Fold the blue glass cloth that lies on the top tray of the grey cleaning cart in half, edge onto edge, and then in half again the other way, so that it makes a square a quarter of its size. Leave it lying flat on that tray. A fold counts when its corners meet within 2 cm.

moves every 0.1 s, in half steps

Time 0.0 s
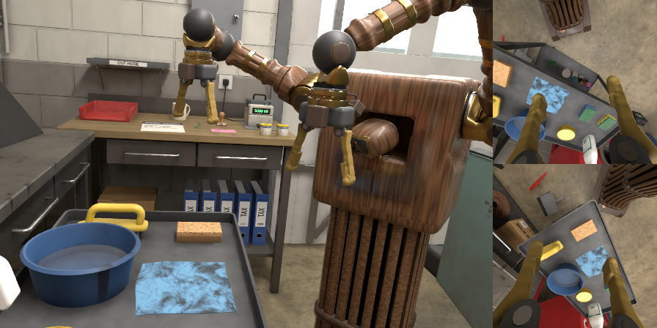C515 R473539489499600500580500440100e484491568 L539550424500600499580499440100e607459439

R504500502500500500460 L504500502
R507506493500504500460
R512522477500510500460
R520544452500518500466
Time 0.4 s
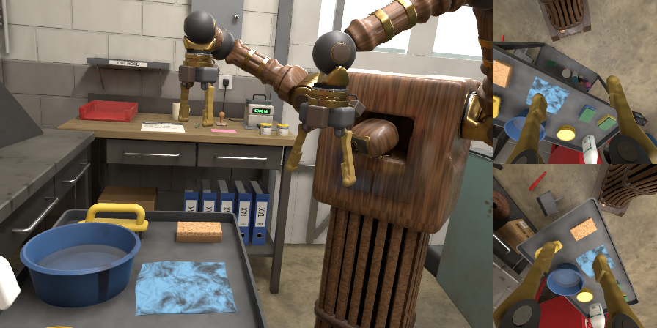C515 R474541487499600500578500438055e484490566 L539550424500600499580499440100e607459439

R529564426500526500500
R536578411500530500500
R539584403498534500500e489474356
R541588399498536500500e492486351
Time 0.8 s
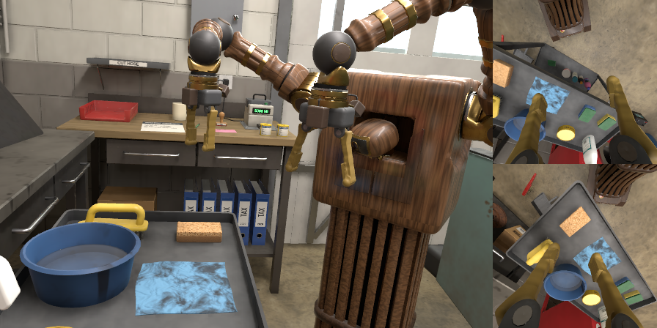C515 R479553472499600501567501426051e483485553 L539550423500600499580499440100e607459439

R539588399498536500500e494500345
R542588397498536500500
R542588397498534500500
R542588397498534500500
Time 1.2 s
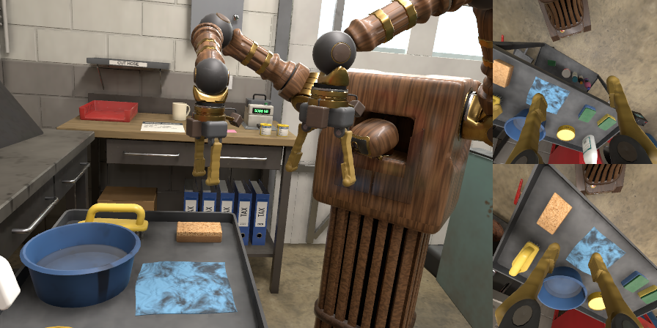C515 R485567456500600501551501414051e483483532 L539550423500600499580499440100e607459439

R542588397496534500500
R540588397496536500500e522558349
R542588397496536500500e527572354
R539586401498534500500e533580362
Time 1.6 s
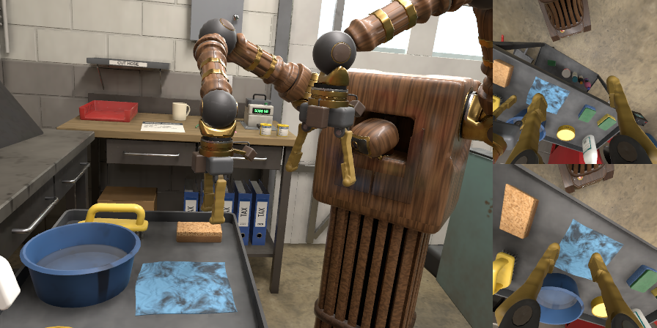C515 R491582439500600501534501406051e487488511 L539550423500600499580499440100e607459439

R539580407498532500500e538582373
R533566421498528502500e538578391
R528552438498522502500
R518534459498514502500
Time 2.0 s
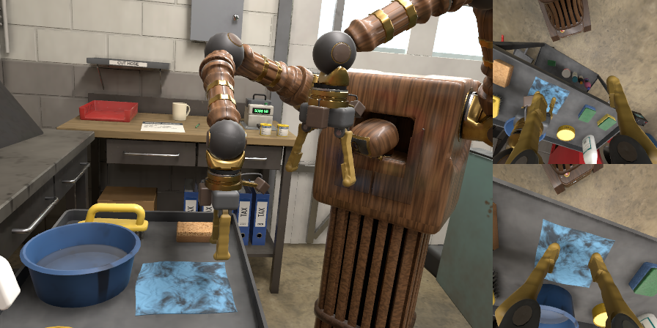C515 R496592426500600501519501402051e492497495 L539550423500600500580499440100e607459439

R510518479498508500500
hold
R504500500
hold
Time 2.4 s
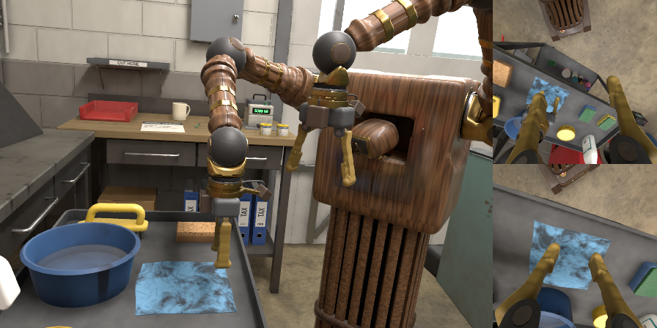C515 R497594424500600500517500401051e493499492 L539550424500600500580500440100e607459439

hold
hold
hold
R501496506
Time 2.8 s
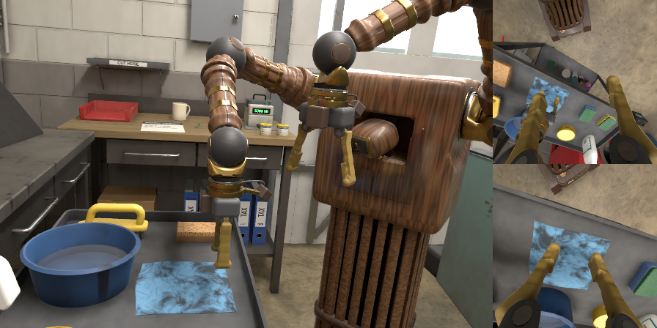C515 R497594424500600500517500401051e493499492 L539550423500600500580500440100e607459439

hold
hold
hold
R500500504
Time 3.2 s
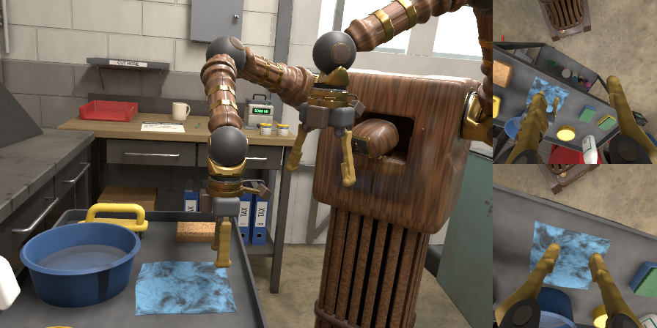C515 R496594425500600500517500401051e493499493 L539550423500600500580500440100e607459439

R482510502500498502500
R458524500500496502500
R432542498500494502500
R416554498500494500500
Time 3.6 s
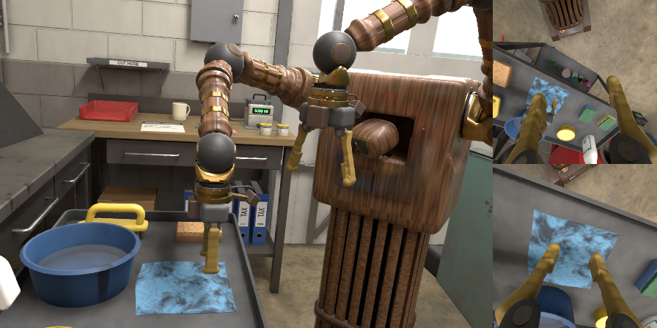C515 R489598424500600500519500402051e492502492 L539550423500600500580500440100e607459439

R428560499
R449558503
R476550504498498502500
R491538505
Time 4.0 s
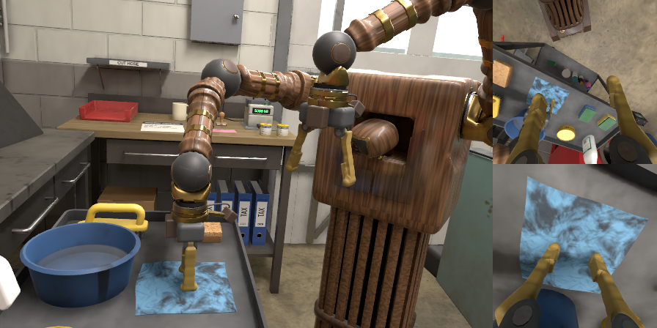C515 R481608423501600500521500402051e491511491 L539550423500600500580500440100e607459439

hold
hold
R502504504
hold
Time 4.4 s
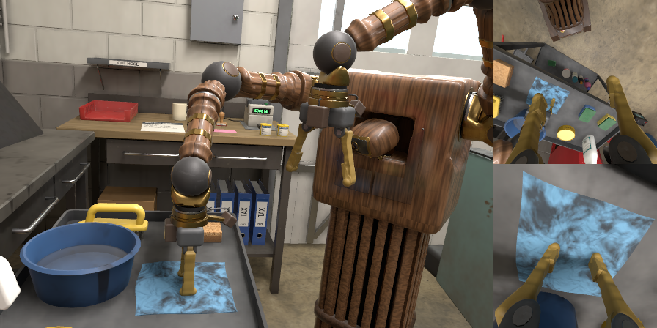C515 R481609423500600500521500402051e491513491 L539550424500600500580500440100e607459439

hold
hold
R502504504500500502490
R502506504500500502490
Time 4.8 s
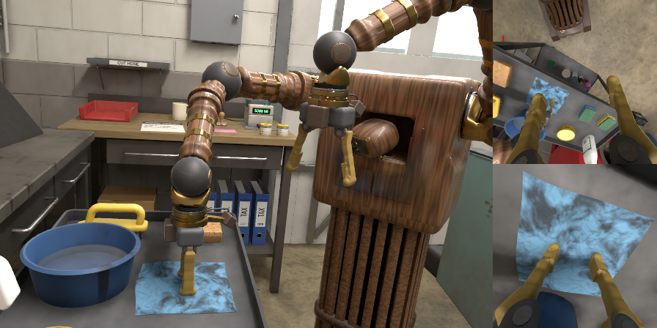C515 R481609423500600500521500402046e491513490 L539550424500600500580500440100e607459439

R502506504500500500490
R503508506500500500490
R503508506500500500490
R503506506500500500490
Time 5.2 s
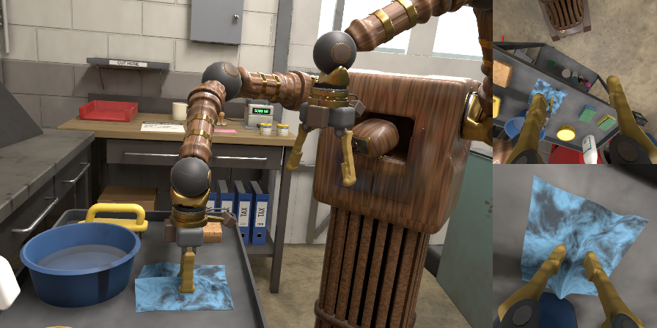C515 R480609423500600500521500402028e491513490 L539550424500600500580500440100e607459439

R503506506500500500490
R503506506500500500490 L502498502
R503506506500500502490
R503504506500500502494
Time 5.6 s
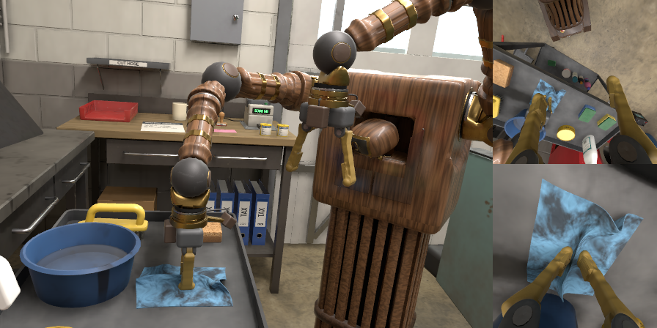C515 R480610423500600500521500402008e491513490 L539550424500600500580500440100e607459439

R504504504500500502494
hold
hold
R504502504500500500500
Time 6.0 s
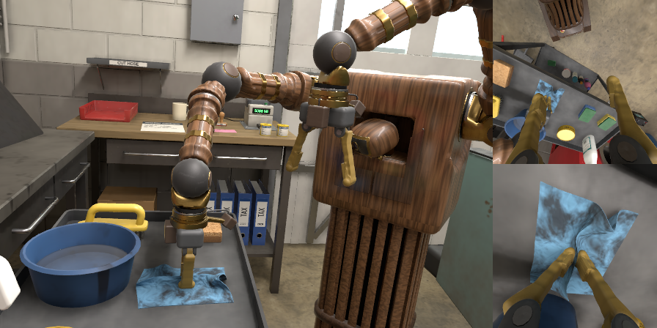C515 R480610423499600500521500402002e491513490 L539550424500600500580500440100e607459439

hold
R504500504
R506488503
R508470501e509518487
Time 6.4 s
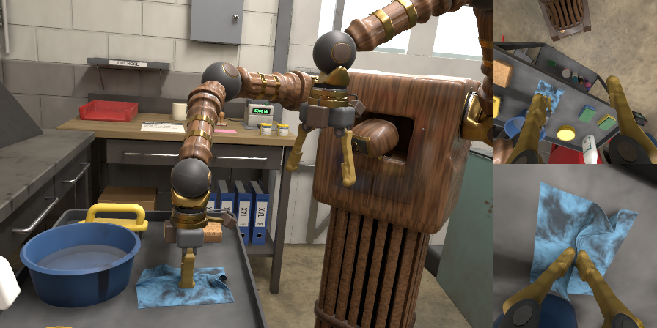C515 R481610423500600500521500402002e491513490 L539550423500600500580500440100e607459439

R511450495502500502500e514508483
R511434493504500502500
R513432491508500503500
R513432491514500503500
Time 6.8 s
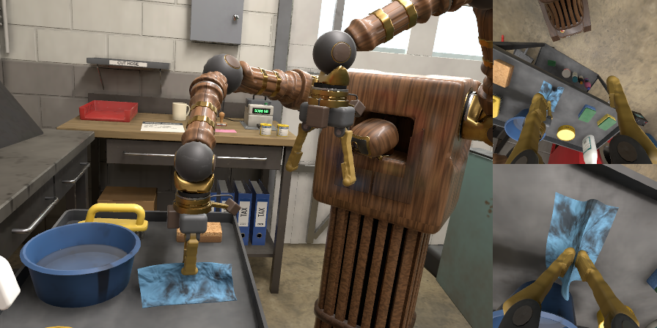C515 R482600422499600502521502402002e492509490 L539550424500600500580500440100e607459439

R510440499516500503500
R505448507514500503500
R503464510510500503500
hold
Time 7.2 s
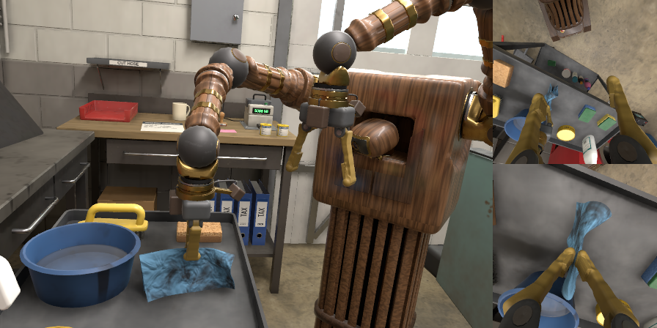C515 R483593421498600509521510403002e495505488 L539550424500600500580500440100e607459439

hold
hold
hold
hold
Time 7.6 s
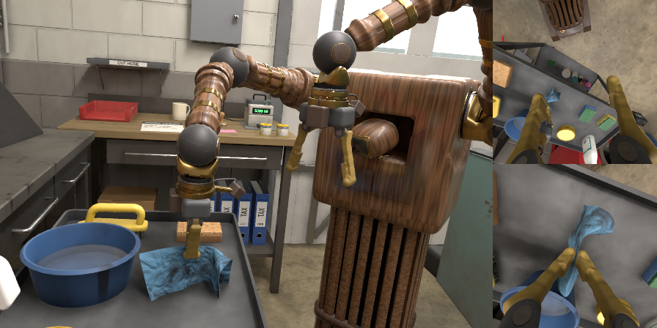C515 R483592421497599510521510403002e495504488 L539550424500600500580500440100e607459439

hold
R502500504
hold
hold
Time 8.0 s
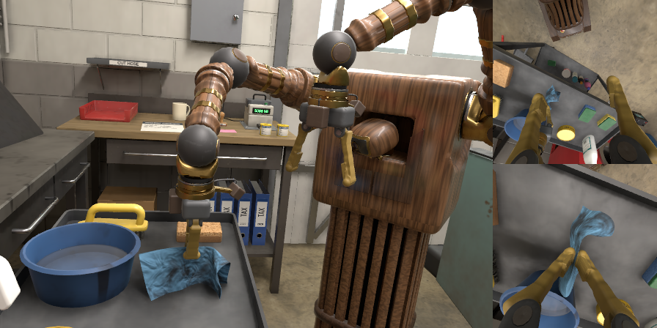C515 R482593421497599510521510403002e495505487 L539550423500600500580500440100e607459439

hold
hold
hold
hold
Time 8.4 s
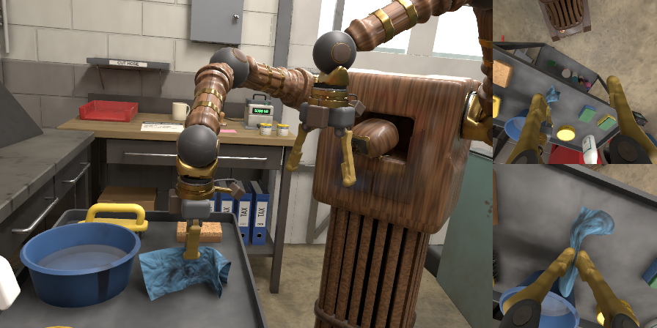C515 R482593421497599510521510403002e495505487 L539550423500600500580500440100e607459439

hold
R498498524496500500500
R494498542492500499500
R489502559482500496500e457502554
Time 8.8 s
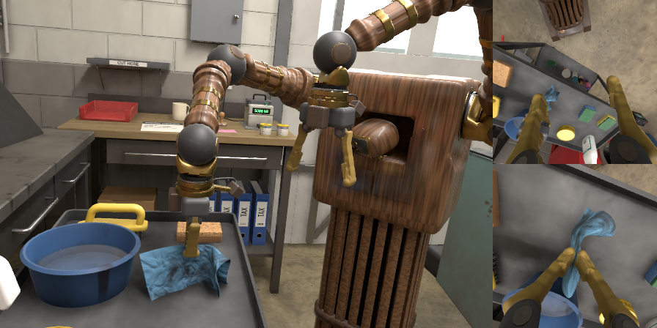C515 R482593425498600508521508403002e494503490 L539550423500600500580500440100e607459439

R488508567472500493500e445502579
R485518571463500493500e437510597
R487526573457500490500
R489532571453500490500
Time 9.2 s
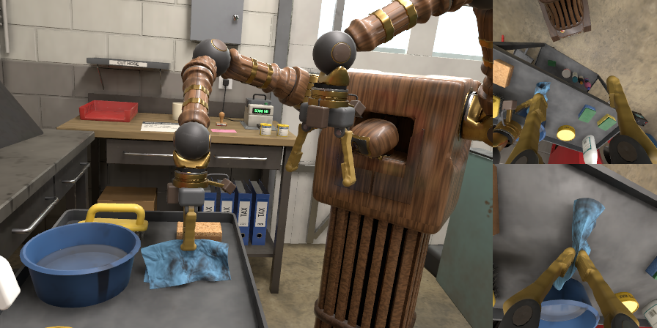C515 R479596435502599488521487403002e484500507 L539550423500600500580500440100e607459439

R490536569451500489500
R492540564451500489500
R495540560453500490500
R497536556455500490500
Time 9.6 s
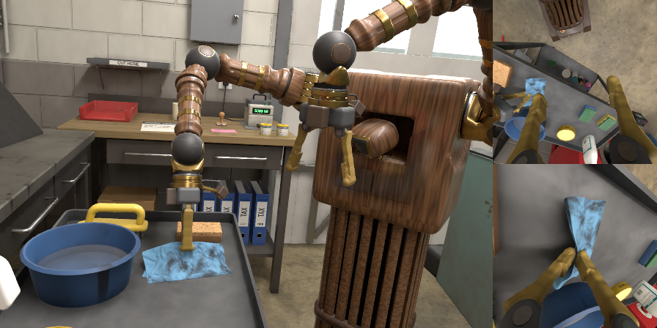C515 R477603445508592461519461410002e476504527 L539550424500600500580500440100e607459439

R497530550459500492500
R498522542465500493500
R499514536472500495500
R502508524482500496500
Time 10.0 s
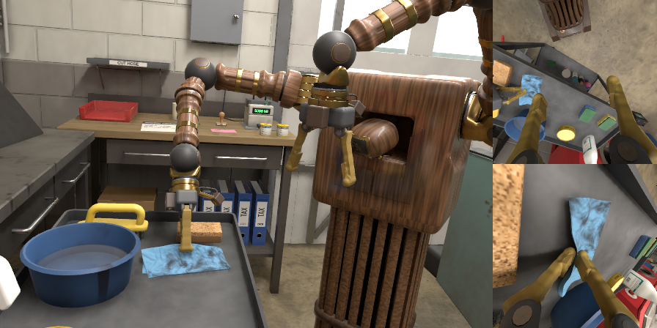C515 R476607451512582445517443420002e474512542 L539550424500600500580500440100e607459439

hold
R505498507
hold
hold
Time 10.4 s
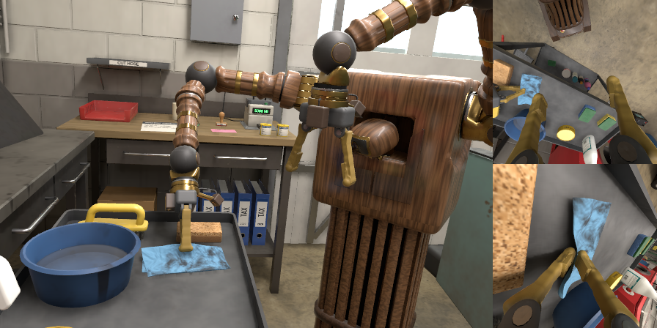C515 R476607452513581442517441421002e474515546 L539550423500600500580500440100e607459439

hold
hold
hold
hold
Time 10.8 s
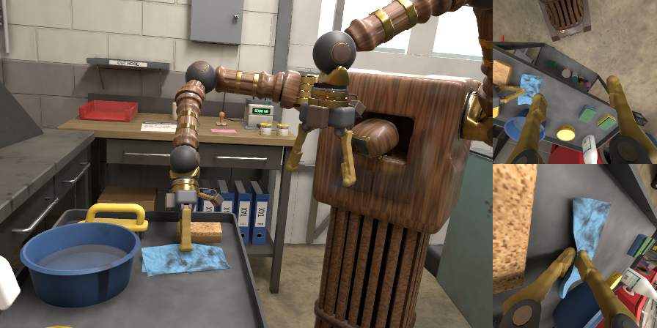C515 R476607452513581443517441421002e474515546 L539550423500600500580500440100e607459439

hold
R506490501500500502524
R506482501
R505470512e500506502
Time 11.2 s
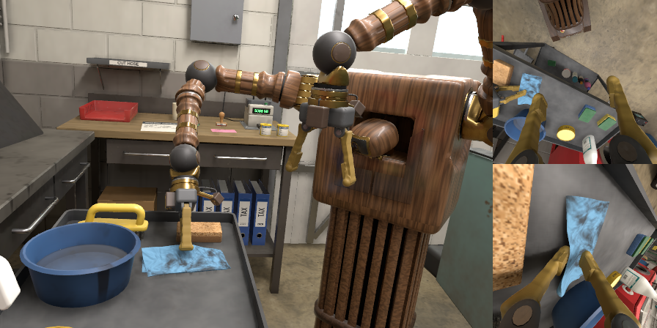C515 R476606451513581442517441421026e474514546 L539550423500600500580500440100e607459439

R502460524
R500438526500498502500
R500426520502492504500
R503434508509470513500
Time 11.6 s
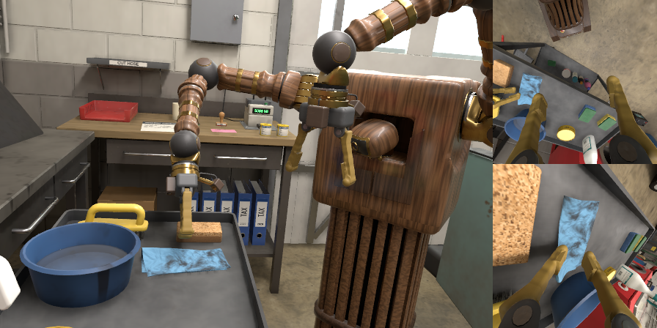C515 R475597455513581443520441421026e475513553 L539550424500600500580499440100e607459439

R506458501516446522500
R507476495520428528500
R509488491521420530500
R509490489521418532500e495494403
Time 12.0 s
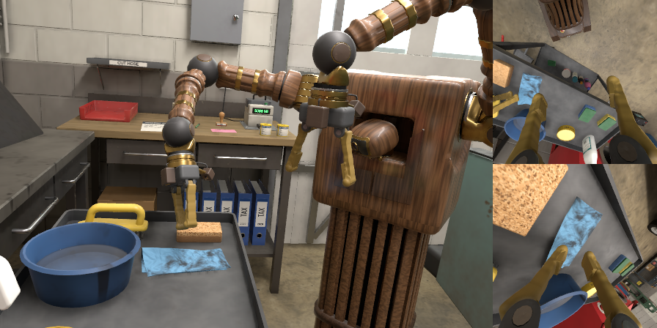C515 R476593453519589458556455431026e475510549 L539550423500600500580500440100e607459439

R509490487521418532500e498494395
R507490487521418532500e502494392
R505492484523418532500e506494386
R505492484523418532500
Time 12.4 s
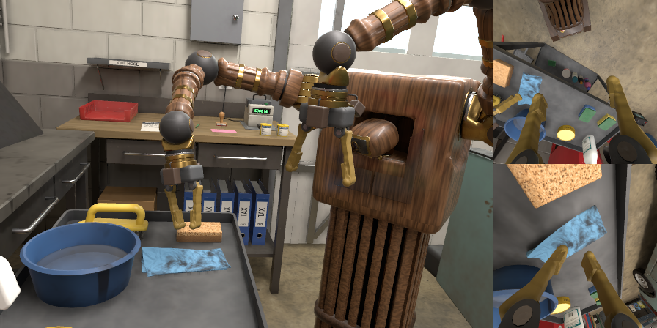C515 R477592450518596478588475460026e475508537 L539550424500600500580499440100e607459439

R505492484523420534500
R503492484521422532500
R503492484519426530500
R503492486516436526500
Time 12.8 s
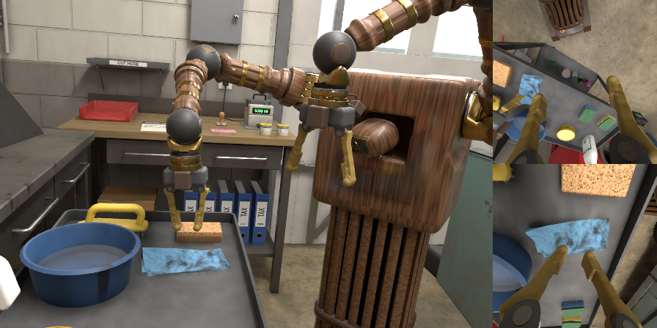C515 R477591447507600494600493500026e477504524 L539550423500600500580499440100e607459439

R503492490512450521500
R500494496509470513500
R500496500
hold
